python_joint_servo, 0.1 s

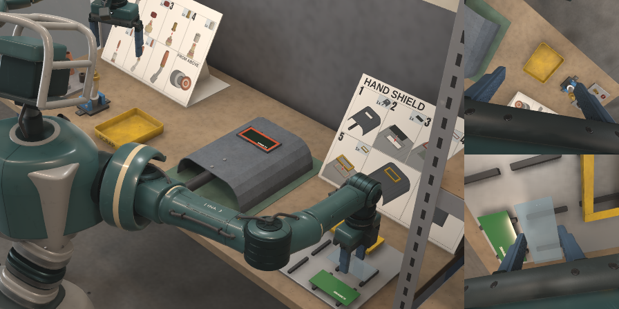R joints 75 109 -83 88 -85 82 -87, 241 -654 867, 1 0 -100, 92 -40 0, 50. L joints 136 9 -115 65 -43 97 -132, 479 48 1148, 0 0 -100, 0 100 0, 110. Torso joints 313. Base. Camera -1039 -812 2081, 76 27 -59, 35 -93 3
right.servo_j([1.309, 1.909, -1.455, 1.543, -1.479, 1.437, -1.525])
right.gripper.move(0.050)
left.servo_j([2.373, 0.158, -2.016, 1.131, -0.750, 1.695, -2.300])
left.gripper.move(0.110)
torso.move(0.313)
base.move(0.000, 0.000, 0.000)

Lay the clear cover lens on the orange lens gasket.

right.servo_j([1.312, 1.895, -1.318, 1.570, -1.488, 1.574, -1.472])
right.gripper.move(0.046)
